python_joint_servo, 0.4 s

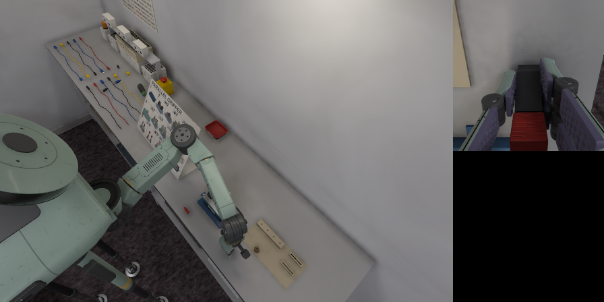R joints -2 107 93 117 76 80 -16, 468 -362 31, 0 0 -100, -99 11 0, 22. Torso joints 611. Base. Camera 215 -531 1094, 45 39 -81, 68 -73 3
arm.servo_j([-0.040, 1.871, 1.629, 2.034, 1.325, 1.392, -0.277])
arm.gripper.move(0.022)
torso.move(0.611)
base.move(0.000, 0.000, 0.000)

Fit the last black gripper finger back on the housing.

arm.servo_j([-0.045, 1.886, 1.606, 2.030, 1.302, 1.407, -0.271])
arm.gripper.move(0.000)
